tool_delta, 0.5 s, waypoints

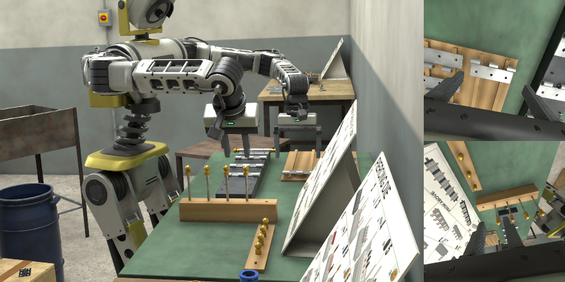R 41 305 1257, 10 85 52, -98 0 19, 33. L 237 434 1713, -1 100 -1, -98 -1 20, 110. Base. Camera 511, -1 22 98, 100 5 0

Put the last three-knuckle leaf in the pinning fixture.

R500500500500500500500 L498494552500500500500 B500500500
